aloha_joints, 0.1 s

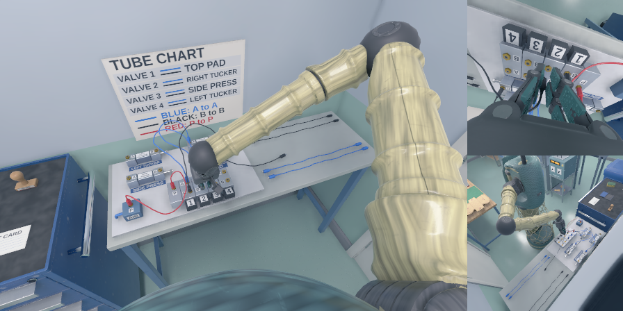R joints 105 36 55 129 -121 -65 100, 610 -74 120, 37 1 -93, -4 100 -1, 14. Torso joints 767. Base. Head -18 47. Camera 126 -25 765, 65 -21 -73, -31 -95 0
[1.840, 0.621, 0.964, 2.258, -2.105, -1.128, 1.751, 0.12, 0.767, 0.000, 0.000, 0.000, -0.314, 0.820]

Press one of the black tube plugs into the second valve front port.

[1.834, 0.616, 0.963, 2.256, -2.111, -1.127, 1.757, 0.00, 0.767, 0.000, 0.000, 0.000, -0.314, 0.820]
